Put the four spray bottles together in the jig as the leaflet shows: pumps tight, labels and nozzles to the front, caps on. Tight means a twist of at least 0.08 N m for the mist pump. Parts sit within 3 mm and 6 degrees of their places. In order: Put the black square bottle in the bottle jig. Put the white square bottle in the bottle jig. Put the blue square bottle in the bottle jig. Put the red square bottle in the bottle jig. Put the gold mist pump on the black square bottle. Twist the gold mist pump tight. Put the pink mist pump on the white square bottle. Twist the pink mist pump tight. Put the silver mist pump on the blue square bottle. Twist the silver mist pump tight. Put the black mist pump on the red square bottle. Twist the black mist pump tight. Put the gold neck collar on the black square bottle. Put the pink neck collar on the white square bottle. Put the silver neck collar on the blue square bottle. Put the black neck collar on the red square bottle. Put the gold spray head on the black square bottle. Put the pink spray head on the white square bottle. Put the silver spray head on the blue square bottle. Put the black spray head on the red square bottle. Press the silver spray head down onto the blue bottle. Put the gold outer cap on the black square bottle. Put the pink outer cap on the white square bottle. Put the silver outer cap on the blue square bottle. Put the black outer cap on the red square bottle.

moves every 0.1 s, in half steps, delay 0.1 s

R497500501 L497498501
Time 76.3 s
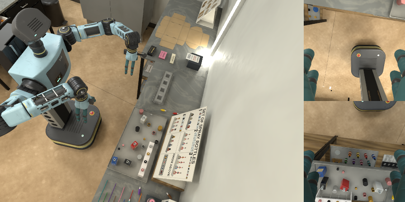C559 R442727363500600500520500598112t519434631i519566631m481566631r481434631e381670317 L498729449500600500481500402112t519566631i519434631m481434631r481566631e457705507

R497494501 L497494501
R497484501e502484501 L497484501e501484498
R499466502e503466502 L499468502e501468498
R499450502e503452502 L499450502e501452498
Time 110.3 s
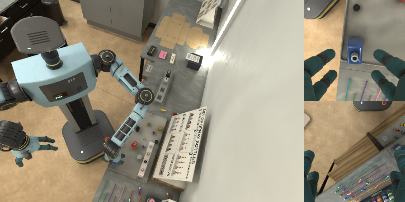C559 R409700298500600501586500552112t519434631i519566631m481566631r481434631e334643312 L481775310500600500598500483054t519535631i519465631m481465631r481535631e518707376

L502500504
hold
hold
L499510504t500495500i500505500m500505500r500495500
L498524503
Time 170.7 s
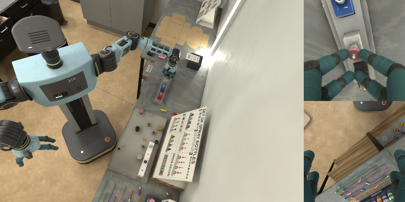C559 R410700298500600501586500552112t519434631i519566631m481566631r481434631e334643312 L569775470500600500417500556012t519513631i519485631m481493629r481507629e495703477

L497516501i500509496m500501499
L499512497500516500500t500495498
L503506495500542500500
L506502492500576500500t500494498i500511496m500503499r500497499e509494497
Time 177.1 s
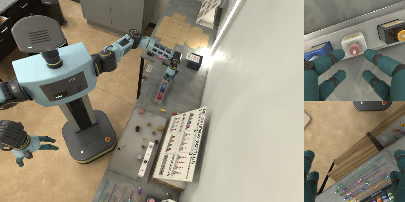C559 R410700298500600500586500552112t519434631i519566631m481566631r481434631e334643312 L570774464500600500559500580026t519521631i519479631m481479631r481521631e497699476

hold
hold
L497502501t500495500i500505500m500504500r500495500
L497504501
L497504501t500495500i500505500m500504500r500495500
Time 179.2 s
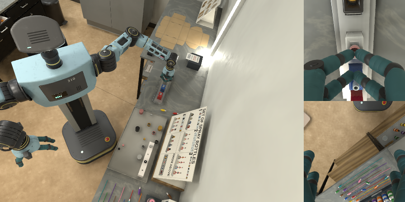C559 R409700298500600501586500552112t519434631i519566631m481566631r481434631e334643312 L564776463501600501589500454000t519508630i519492630m481493629r481505629e494697478

L485508519499638502500i500506497e489496505
L488508521499638502500t500496499i500506498m500503499e492494504
L493508522499638502500m500504498e496496502
L497508522501638503500t500495498i500508497m500505498r500495497e500498500
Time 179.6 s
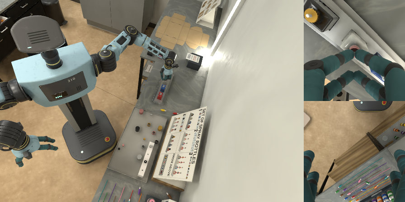C559 R409700298500600501586500552112t519434631i519566631m481566631r481434631e334643312 L562776465501600500529500404000t519508630i519492629m481493629r481505629e491695480

L502508523501638503500e504500498
L506508520501640503500e509498497
L510508521501640503500e513500494
L513508516502638501500e516500494
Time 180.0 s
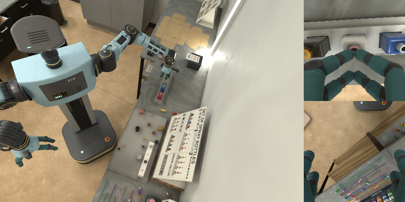C559 R409700298500600501586500552112t519434631i519566631m481566631r481434631e334643312 L562776469501600500452500412000t519508630i519492630m481493629r481505629e491695480

L516508513502634501500e517502492
L515508510502620501500i500509497m500506498r500494498e517502492
L513508506502600501500e517502492
L509508504502566501500m500506497e512504493
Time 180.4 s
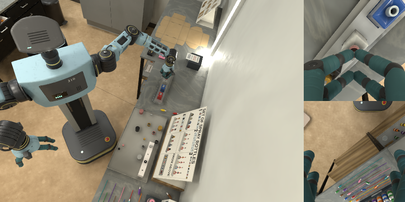C559 R409700298500600501586500552112t519434631i519566631m481566631r481434631e334643312 L565776471501600500405501470000t519508630i519492630m481493629r481505629e493695479

L503508502e508504496
Li500508497m500505498e504500498
hold
Li500507497m500504498r500495497
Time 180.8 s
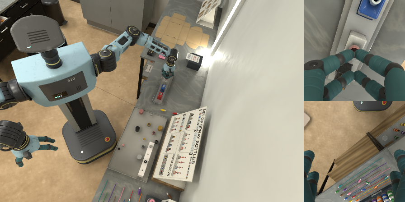C559 R409700298500600501586500552112t519434631i519566631m481566631r481434631e334642312 L566776471501600499400501498000t519508630i519492630m481493629r481506629e495695478

Lt500496499r500496498
L499504502t500497499i500506498m500503498r500497498
L499500502t500502500i500501500m500498500r500503500
L499498502t500507501i500494501m500493502r500509502
Lt500509501i500492501m500491502r500510502
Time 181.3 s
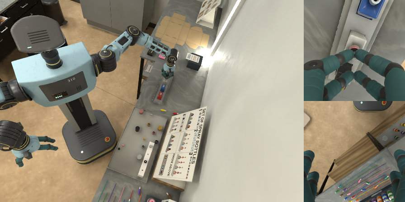C559 R409700298500600501586500552112t519434631i519566631m481566631r481434631e334643312 L566776471501600500400501498000t519508630i519492630m481492629r481507629e495695478

L494498501502486501500t500509502i500490502
L488494500500458500500t500504501i500494501
L485492497500424500500i500498500e487500506
L481492492500394500500e483498508
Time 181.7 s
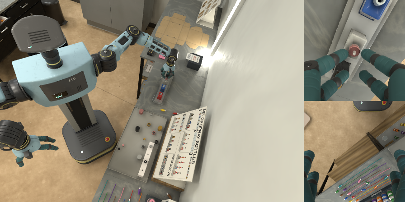C559 R410700298500600500586500552112t519434631i519566631m481566631r481434631e334643312 L566776472500600500401500485018t519517631i519483631m481484631r481516631e494694478

L481494490500372500500t500499500e483498508
L480496487500362500500e484502506
L482496483500358500500e487502506
L486498481500358500500e491500503
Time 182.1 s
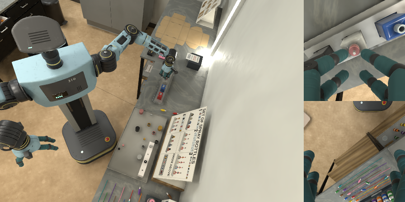C559 R410700298500600501586500552112t519434631i519566631m481566631r481434631e334643312 L563775470500600500436500423017t519517631i519483631m481484631r481516631e492694480

L491500477500358500500e497504501
L497498476500356500500e501506498
L501498477500356500500e507504497
L507498478498356499500e508508496
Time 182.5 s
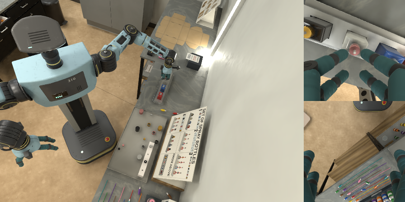C559 R410700298500600500586500552112t519434631i519566631m481566631r481434631e334643312 L562775466500600500514500401017t519516631i519483631m481484631r481516631e491695480

L510498481500356500500e512510493
L514498483500356500500e514508493
L515500488500356500500e517506492
L518498490500358500500e518510490
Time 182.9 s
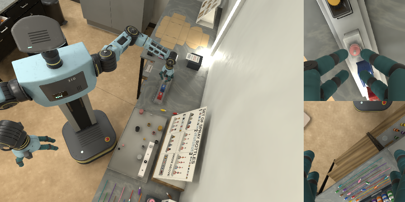C559 R410700298500600501586500552112t519434631i519566631m481566631r481434631e334643312 L564775463500600500583500444017t519516631i519483631m481484631r481516631e493696479

L520498494500358500500e517512489
L522498500500358500500e517512489
L520498506501356498500e515508491
L518498509501356498500e514506493
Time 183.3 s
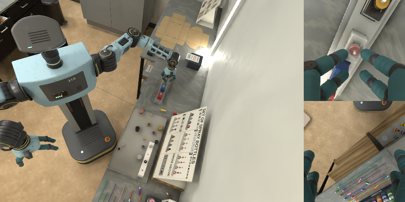C559 R410700298500600500586500552112t519434631i519566631m481566631r481434631e334643312 L568775462500600500597500524017t519516631i519483631m481484631r481516631e496698477

L515498514500356500500e512506493
L512500518500358500500e509508494
L510498518500368500500e506510494
L506498516500386500500
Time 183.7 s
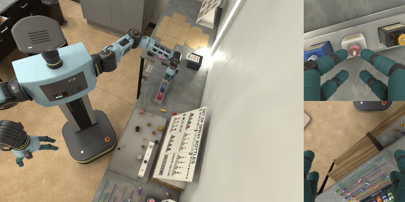C559 R410700298500600501586500552112t519434631i519566631m481566631r481434631e334643312 L570775465500600500548500588017t519516631i519483631m481484631r481516631e498699476

L501498513500416500500
L499498509500450500500
L498498503
hold
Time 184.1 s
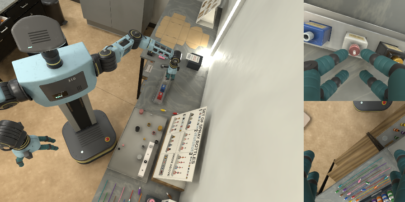C559 R410700298500600501586500552112t519434631i519566631m481566631r481434631e334643312 L571775467500600500503500600017t519516631i519483631m481484631r481516631e498699476

hold
hold
L497502501t500494499i500504500m500505500r500495500
L497504501
Lt500495500r500495500
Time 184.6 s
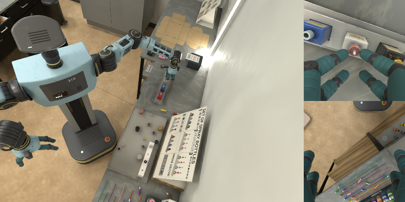C559 R410700298500600501586500552112t519434631i519566631m481566631r481434631e334643312 L571775467500600500502500600012t519513631i519485631m481485631r481514631e498699476

Li500504500m500504500r500497500
L498498499501500498500t500499500i500502500m500503499r500497499
L498500499t500495498i500508497m500508497r500492497
L497510501t500498499i500501499m500502499r500498499
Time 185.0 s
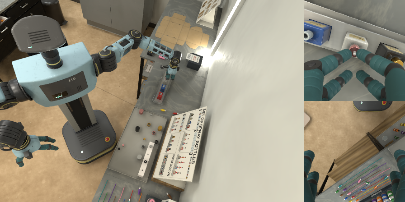C559 R410700298500600501586500552112t519434631i519566631m481566631r481434631e334643312 L571776467500600500502500600005t519510631i519489631m481490630r481510631e498700476

L497518501500506500500t500496498i500505498m500505498r500495498
L498520496500528500500t500495498i500507497m500507497r500493497
L497518491500558500500t500493498i500511496m500510496r500490496e501506498
L494518487500592500500t500492497i500512495m500511495r500489495e497506501
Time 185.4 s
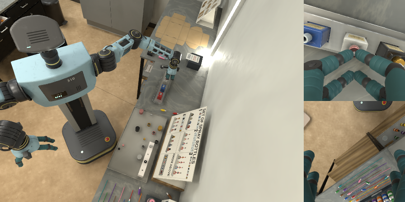C559 R409700298500600501586499552112t519434631i519566631m481566631r481434631e334643312 L571776466500600500511500599001t519508629i519491629m481494629r481506629e499699475

L490518482500618500500t500491497m500511495e493506503
L486518481500634500500i500512495e491498506
L482518483499640502500r500489494e488496507
L479518488497642501500e487498508
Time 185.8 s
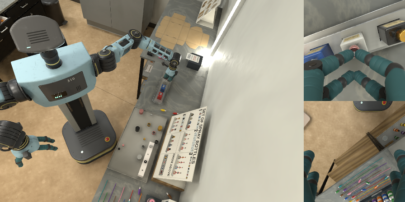C559 R409700298500600501586499552112t519434631i519566631m481566631r481434631e334643312 L570776463500600501570499571000t519508629i519492629m481494629r481506629e499699476

L477518492497642501500e483494511
L475518498497642501500e481496511
L474518502498644503500e482496510
L476518508498644503500e482494510
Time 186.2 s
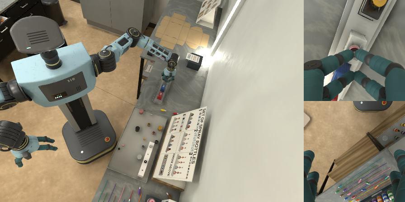C559 R409700298500600501586499552112t519434631i519566631m481566631r481434631e334643312 L566776462501600502600499497000t519508629i519492629m481494629r481505629e496697477

L476518511498644503500e482494510
L480518516498642503500e483496508
L482518520498642503500e487500506
L486518522498642506500e493500503
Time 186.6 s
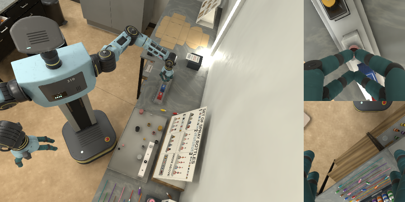C559 R409700298500600501586499552112t519434631i519566631m481566631r481434631e334643312 L563776463502600501565500424000t519508629i519491629m481494629r481505629e493696479

L491518525499644504500e496498502
L495518526499644504500e500500500
L500518526499640504500e503498499
L505518522501626506500e508504496
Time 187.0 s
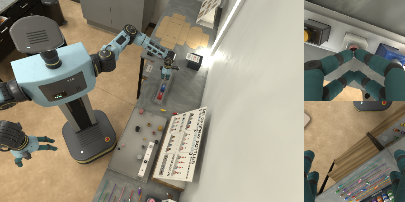C559 R409700298500600501586499552112t519434631i519566631m481566631r481434631e334643312 L562776467502600500488501401000t520507629i519491629m481494629r481505629e491695480

L507518519501604506500t498493497i500512495m500510495r500490495
L506518513501568506500
hold
hold
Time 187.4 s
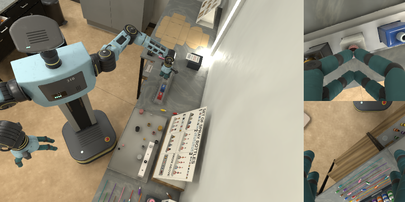C559 R409700298500600501586499552112t519434631i519566631m481566631r481434631e334642312 L563777469502600500439501421000t520507629i519491629m481494629r481505629e491695480

hold
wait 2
L499508502t499496498i500509496m500507496r500493496
L499500502502502504500t499511502i500494501m500491501r500509501
Lt499525503i500476503m500472503r500528503
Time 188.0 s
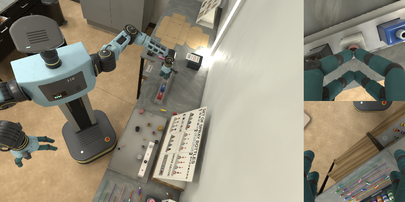C559 R409700298500600501586499552112t519434631i519566631m481566631r481434631e334642312 L563777470502600499437501423000t520507629i519491629m481494629r481506629e492695480

L499498502t499530503i500469503m500467502r500533502
L497486501t499524500i500473501
L495472497t499512499i500486499r500514499
L493464486500496500500
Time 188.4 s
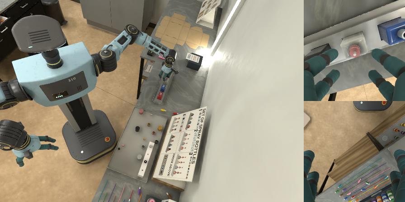C559 R410700299500600500586500552112t519434631i519566631m481566631r481434631e334642312 L563776470500600500436500423054t519536632i519465632m481466632r481534632e492694480

L490462467500490500500
L484468434500482500500e492488504
L476476403500472500500e503494499
L470482375500464500500e509498497
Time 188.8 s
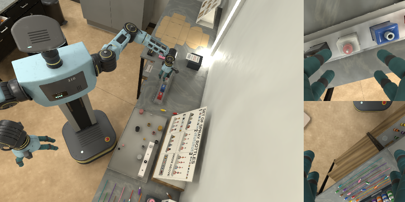C559 R410700299500600500586500552112t519434631i519566631m481566631r481434631e334643312 L562770465500600500440500420064t518540631i519460631m481460631r481540631e491691480

L466486355500460500500e523496491
L464490347498458499500e537500484
L463492346497456501500e546506478
L461492345497456501500e560506468
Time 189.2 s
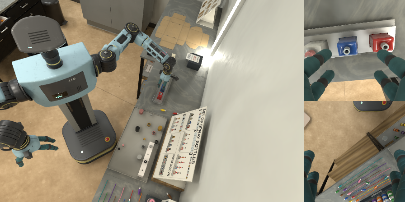C559 R410700298500600501586500552112t519434631i519566631m481566631r481434631e334643312 L557768442501600501459501409065t518540631i519459631m481460631r481540631e494691479

L461494345497456501500e567506460
L461494345497456501500e577506448
L463496346497456501500e586502435
L463496346499456502500e589500422
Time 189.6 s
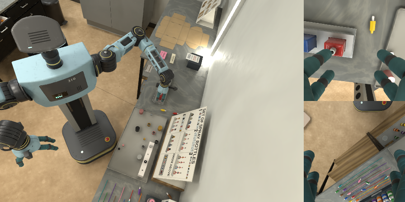C559 R410700298500600500586500552112t519434631i519566631m481566631r481434631e334643312 L551767416501600501483501401065t518540631i519459631m481460631r481540631e504692473

L461498345500456500500
L463496346498454499500
L463498346498454499500
L461498345497456501500
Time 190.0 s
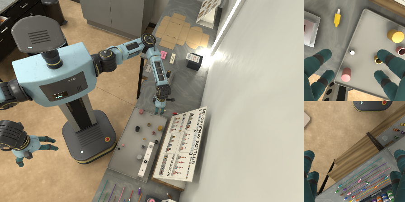C559 R410700298500600500586500552112t519434631i519566631m481566631r481434631e334643312 L545767390500600501509501400065t518540631i519459631m481460631r481540631e520691458

L461500345497456501500
L461502345497456501500
L461502345498456499500
L463504346498456499500
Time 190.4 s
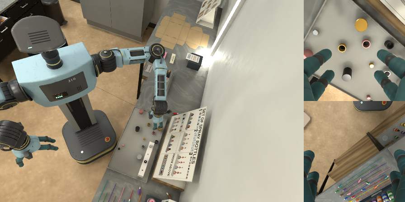C559 R410700298500600500586500552112t519434631i519566631m481566631r481434631e334643312 L540767364500600501535501406065t518540631i519459631m481460631r481540631e532688435

L463506349497456498500e507494347
L467510365497462498500
L473512389497468498500
L482518426496478499500
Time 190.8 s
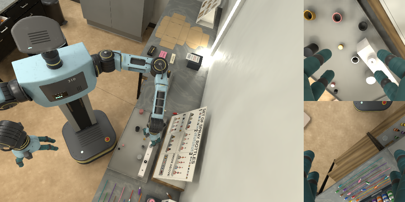C559 R410700298500600500586500552112t519434631i519566631m481566631r481434631e334643312 L534768339500600502557501418065t518540631i519459631m481460631r481540631e534687410

L490522460
L498518484
L501510496498498499500
hold
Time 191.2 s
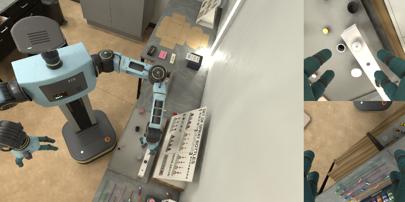C559 R409700298500600501586500552112t519434631i519566631m481566631r481434631e334643312 L532772329500600500564500423065t518540631i519459631m481460631r481540631e533689400

L499500502
hold
hold
hold
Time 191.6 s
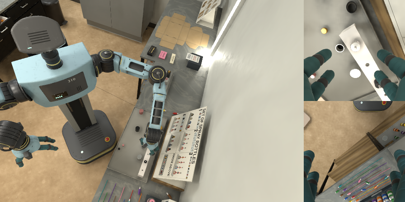C559 R409700298500600501586500552112t519434631i519566631m481566631r481434631e334643312 L532772329500600500565500424065t518540631i519459631m481460631r481540631e533689400

hold
L501500503
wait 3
L499514502t500494500i500506500m500506500r500494500
L501530503t500488500i500512500m500512500r500488500
L502538501t500488500i500512500m500512500r500488500
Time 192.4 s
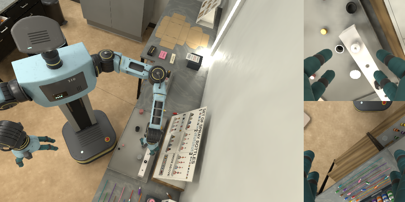C559 R409700298500600501586500552112t519434631i519566631m481566631r481434631e334643312 L532774329500600500565500424059t518537631i519462631m481463631r481537631e533689400

L502534501t500488500i500512500m500512500r500488500
L499522502t500488500i500512500m500512500r500488500
Lt500488500i500512500m500512500r500488500
Lt500489500i500512500m500512500r500488500
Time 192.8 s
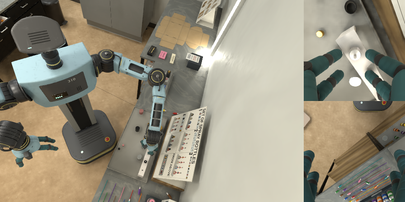C559 R410700298500600501586500552112t519434631i519566631m481566631r481434631e334643312 L532779329500600501564500424028t518521631i519477631m481477631r481523631e532692398

Lt500495500i500505500m500505500r500495500
Lt500497500i500505500m500505500r500502500
Lt500497499i500504499m500504499r500497499
Lt500492497i500511496m500511496r500489496
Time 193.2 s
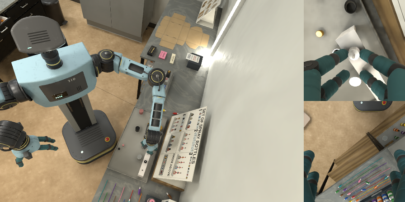C559 R409700298500600501586500552112t519434631i519566631m481566631r481434631e334643312 L532779329500600500565500424015t518515631i519484631m481486631r481517631e532692398

L499498502t500488494i500518492m500516492r500481492
L499488502t500488495i500519492m500515493r500483493
L499472502i500517493m500509496r500490496
L499444502t500489496i500519492m500509496r500491496
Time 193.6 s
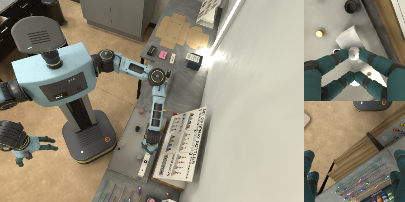C559 R410700298500600501586500552112t519434631i519566631m481566631r481434631e334643312 L532778329500600500564500424011t518513630i519485631m481495628r481506627e532692398

L499422502
L500416507500496500500
L502422518500488500500i500517492m500508496r500492496
L512442547502468501500e507472550
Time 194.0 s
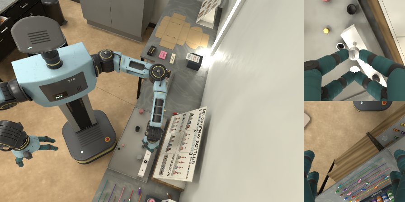C559 R409700298500600501586500552112t519434631i519566631m481566631r481434631e334643312 L532766329501600500565499424011t518513630i519485631m481495628r481506628e533688402

L522460579502444501500t500490496i500516493m500507497r500493497
L531474614502420501500
L537482637500402500500
L540486651500392500500i500515494m500506497r500494497
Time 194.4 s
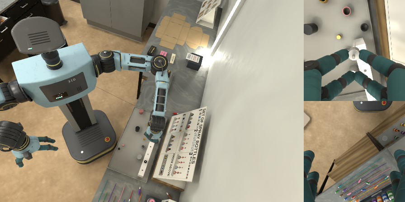C559 R409700298500600501586499552112t519434631i519566631m481566631r481434631e334643312 L536759342501600500587499450011t518513630i519485631m481494628r481506628e535684414

L539490655501388503500
L540492658501386503500t500491497
L541492656502386501500
L540494658502386501500
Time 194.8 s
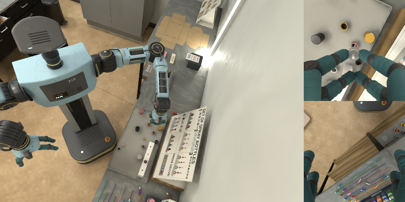C559 R410700298500600501586500552112t519434631i519566631m481566631r481434631e334643312 L543758368500600499599500512011t519513631i519485631m481494628r481507628e531687440

L540494658503386502500
L540496658503386502500i500514495m500505498r500495498e418526606
L541496659504386501500t500491497i500513495e416528591
L541498659503386499500t500492497m500504498r500496498e415528578
